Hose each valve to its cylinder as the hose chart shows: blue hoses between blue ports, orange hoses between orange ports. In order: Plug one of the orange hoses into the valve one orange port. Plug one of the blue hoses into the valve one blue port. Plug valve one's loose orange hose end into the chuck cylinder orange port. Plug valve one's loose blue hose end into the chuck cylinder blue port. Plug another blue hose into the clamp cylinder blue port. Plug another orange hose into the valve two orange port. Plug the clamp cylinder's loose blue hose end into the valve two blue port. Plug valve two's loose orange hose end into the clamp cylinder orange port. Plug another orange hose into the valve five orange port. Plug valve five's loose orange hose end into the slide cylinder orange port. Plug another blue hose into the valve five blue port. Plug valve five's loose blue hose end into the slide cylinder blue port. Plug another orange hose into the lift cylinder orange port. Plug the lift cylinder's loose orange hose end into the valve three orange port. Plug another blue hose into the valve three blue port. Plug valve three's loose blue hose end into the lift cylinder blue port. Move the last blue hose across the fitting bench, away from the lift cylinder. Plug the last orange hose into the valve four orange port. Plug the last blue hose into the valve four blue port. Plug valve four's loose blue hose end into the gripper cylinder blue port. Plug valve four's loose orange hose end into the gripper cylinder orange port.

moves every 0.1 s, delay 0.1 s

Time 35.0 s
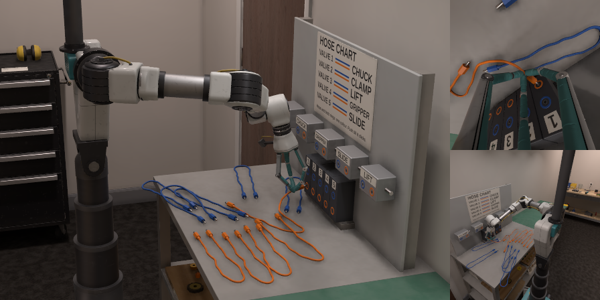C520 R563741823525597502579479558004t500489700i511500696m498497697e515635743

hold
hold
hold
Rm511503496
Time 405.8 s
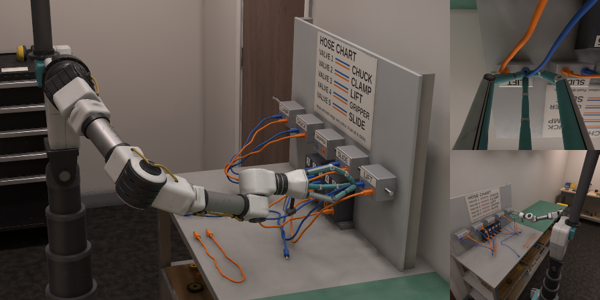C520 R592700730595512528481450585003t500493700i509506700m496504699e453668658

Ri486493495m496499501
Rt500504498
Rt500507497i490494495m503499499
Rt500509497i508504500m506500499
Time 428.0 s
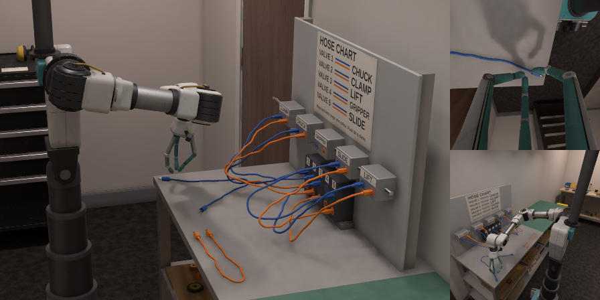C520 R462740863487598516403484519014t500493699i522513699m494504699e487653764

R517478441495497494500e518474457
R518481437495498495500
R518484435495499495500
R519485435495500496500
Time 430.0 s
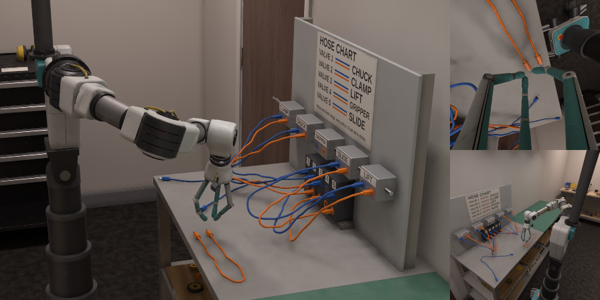C520 R496738755491596525422478559014t500493699i522513699m494503699e465638659

R501509496
hold
hold
R498499501500500500500
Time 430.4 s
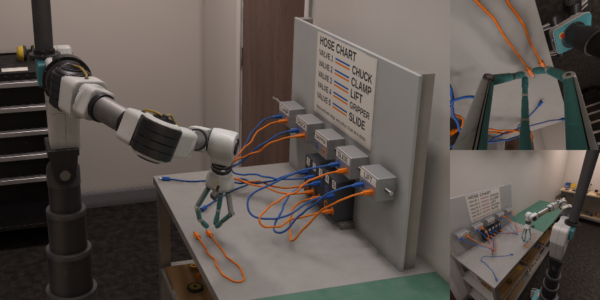C520 R497741752492596526425477562014t500493699i522513699m494503699e463640657

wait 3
R500503500
R500508501500499501500
R500516501500497501500
R500521501
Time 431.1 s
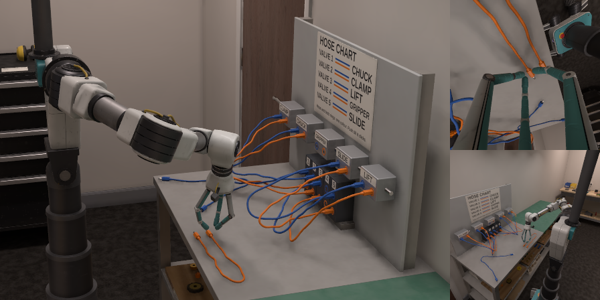C520 R497743752491596526425476561014t500493699i522513699m494503699e463640658

R500521501500497500500
R499518501
R499513501
R498509500
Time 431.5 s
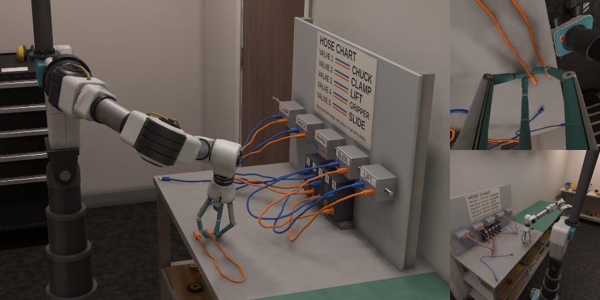C520 R497750753489596526423475559014t500493699i522513699m494503699e465643660

hold
R498502501t500499501
Rt500498502
hold
Rt500496503
Rt500499501i492495500m506496496
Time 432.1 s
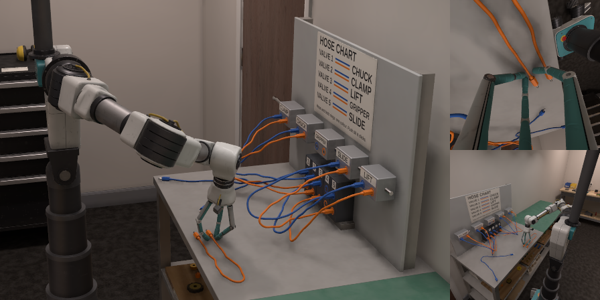C520 R497751752490596526423476559012t500495699i522513699m494504699e465643660

Rt500503499i485491496
Rt500506497i485491495m505496497
Rt500508495i485492494
Rt500510495i486492494
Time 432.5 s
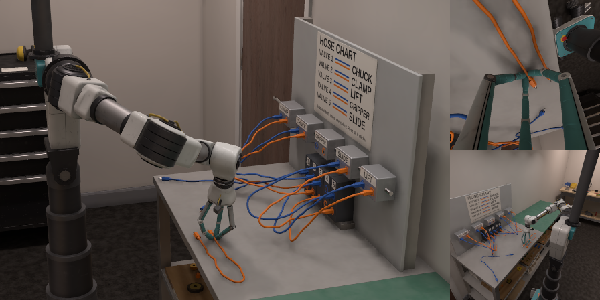C520 R497751752490596526423476559003t500496698i512507697m496504698e465644660

hold
Rt500505499
Rt500503500i487492495
hold
Rt500505500
Rt500508499
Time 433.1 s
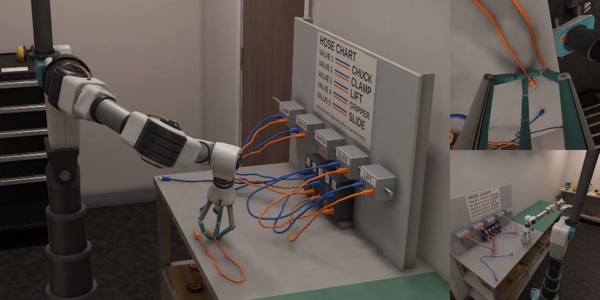C520 R497752753489596526423476559003t500496698i511507697m495504698e465644660

Rt500509498i486492494
R498501501t500511497
Rt500511496
R497500501t500511495
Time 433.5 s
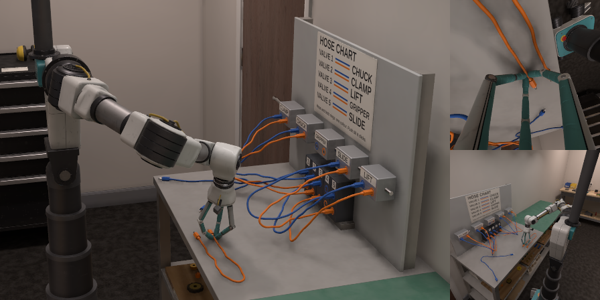C520 R497752752490596526423476559002t500498699i511508697m495505698e465644660

R495497502
R493493504500502500500t500507495
R492487506500506500500t500503498
R492482508500511500500t500502499
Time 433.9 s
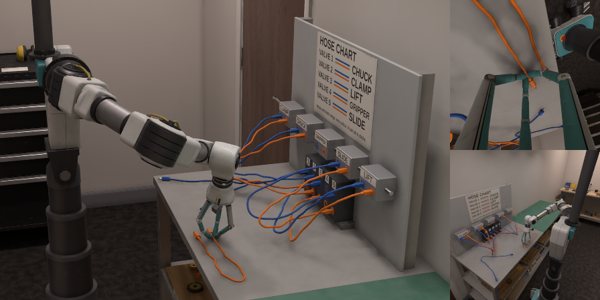C520 R496751753490596526424476560002t500497698i511507697m495504698e465644660

R493479510500518500500t500502500e494492493
R495479511500525500500
R497479511500530500500i486492494
R498480511500532500500
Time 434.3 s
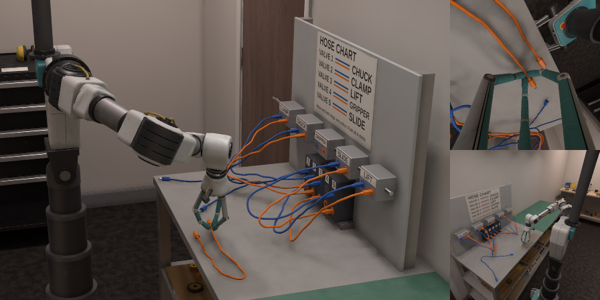C520 R495744756496596527439476575002t500495699i510505697m495503698e464642658

R498480511500532500500
R498481511500532500500i486493494
R498481511500533500500
R499481512500533500500
